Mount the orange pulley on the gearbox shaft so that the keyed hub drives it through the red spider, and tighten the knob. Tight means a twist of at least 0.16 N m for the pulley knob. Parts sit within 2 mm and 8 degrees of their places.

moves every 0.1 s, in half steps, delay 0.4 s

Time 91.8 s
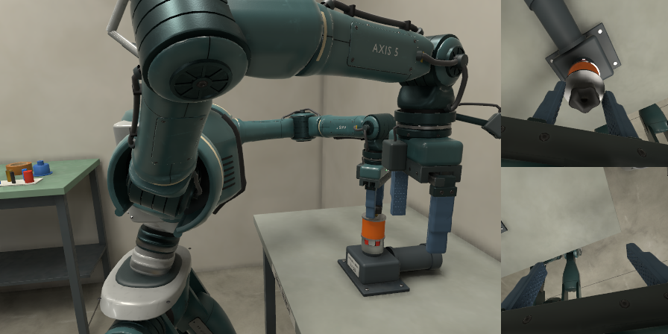C514 R557553364500600500500500400110e492492327 L576587464500600499445499417051e539540529

L500500500500500500494
hold
hold
hold
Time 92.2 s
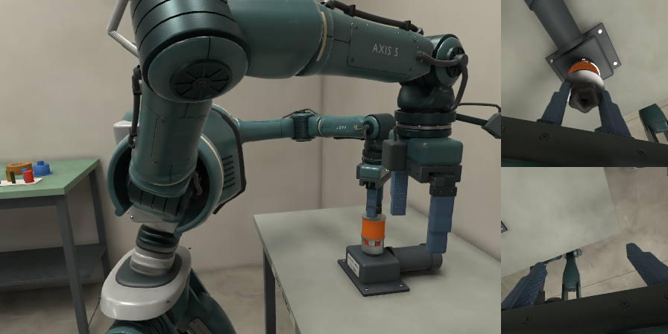C514 R557553364500600500500500400110e492492327 L576587464500600499445499417039e539540529

L500500500500500500494
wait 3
L499500498500518500500
L499500498500550500500
L499500498500572500500
L500500500500580500500
L500500500500580500500
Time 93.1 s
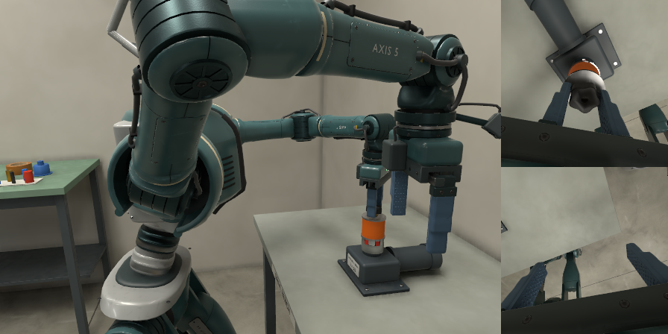C514 R557553364500600500500500400110e492492327 L576587464500600499441499419037e539540529

L500500500500580500500
L500500500500580500500
L500500500500580500500
L500500500500580500500
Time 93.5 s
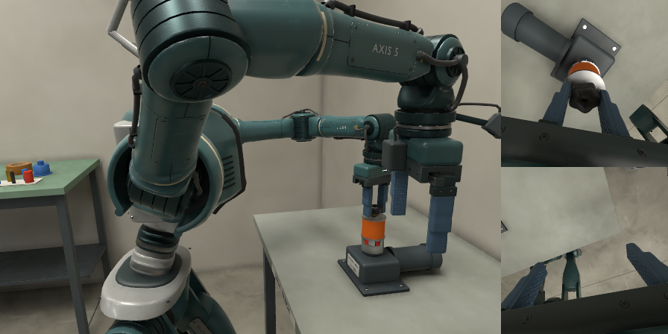C514 R557553364500600500500500400110e492492327 L576587464499600500407499464037e539540529

L500500500500580500500
L500500500500580500500
L500500500500580500500
L500500500500580500500
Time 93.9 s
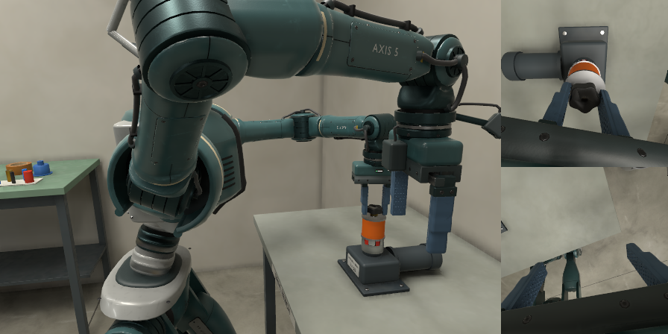C514 R557553364500600500500500400110e492492327 L576587464499600500403499523037e539540529

L500500500500580500500
L500500500500580500500
L500500500500580500500
L500500500500578500500
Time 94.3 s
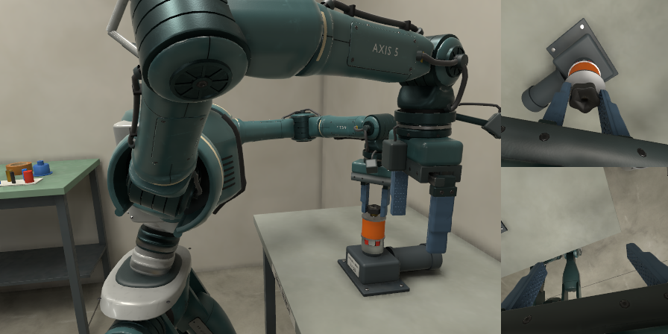C514 R557553364500600500500500400110e492492327 L576587464499600500432499574037e539540529

L500500500500578500500
L500500500500580500500
L500500500500580500500
L500500500500580500500
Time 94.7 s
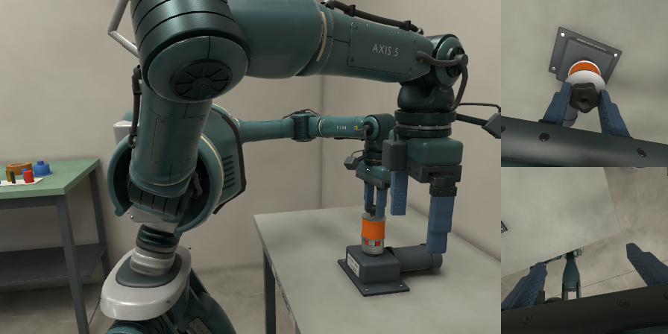C514 R557553364500600500500500400110e492492327 L576587464500600501485499599037e539540529

L500500500500562500500
L500500500500530500500
hold
hold
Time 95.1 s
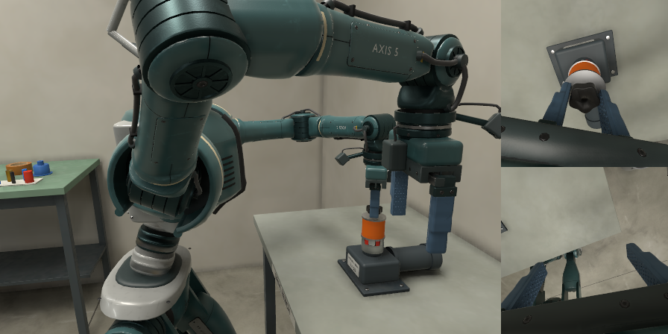C514 R557553364500600500500500400110e492492327 L576587464500600501544499590037e539540529

L500500500500500500520
hold
hold
hold
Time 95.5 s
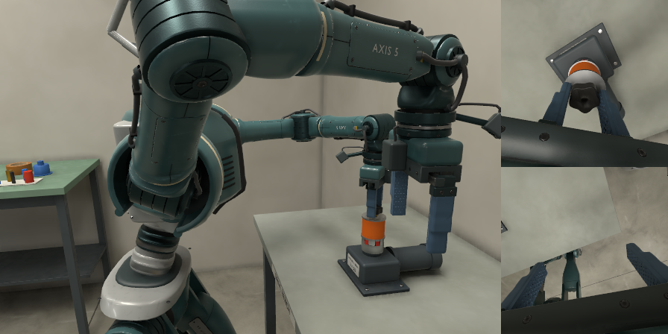C514 R557553364500600500500500400110e492492327 L576587464500600501555499583037e539540529

hold
hold
L500500500500474500500
L500500500500426500500
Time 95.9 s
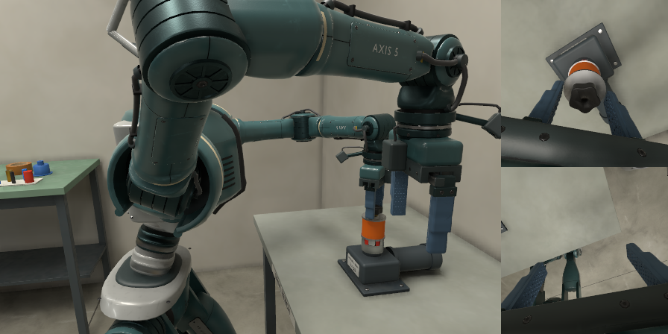C514 R557553364500600500500500400110e492492327 L576587464500600501555499583057e539540529

L500500500500392500500
L500500500500382500500
L500500500500380500500
L500500500500380500500
L500500500501380502500
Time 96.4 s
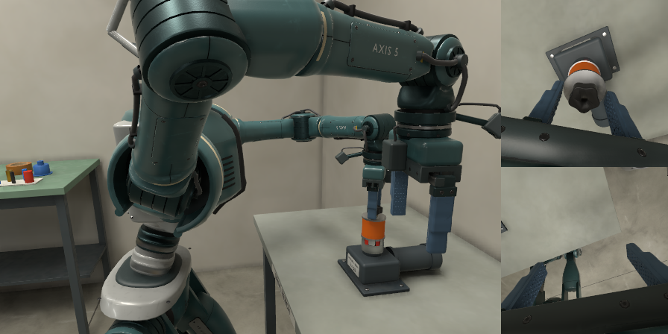C514 R557553364500600500500500400110e492492327 L576587464500600501523499597057e539540529

L498500501501380502500
L499500498500380500500
L500500500500380500500
L500500500500380500500
